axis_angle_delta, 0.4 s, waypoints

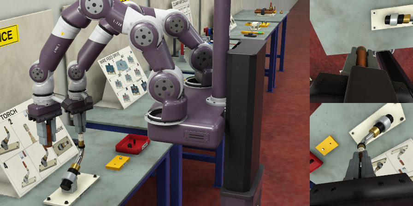R 456 35 1016, 0 0 -100, 41 91 0, 8. L 424 292 1082, 0 0 -100, -30 -95 0, 25. Base. Camera -404 1474 1668, 34 -88 -32, -93 -36 -1

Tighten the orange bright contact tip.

right position: 0.1 0.0 0.0; rotation: 0.00 -0.01 -1.00 47.8; gripper: 0.0
left position: 0.0 0.0 0.0; rotation: 0.99 0.11 0.02 0.1; gripper: 0.0
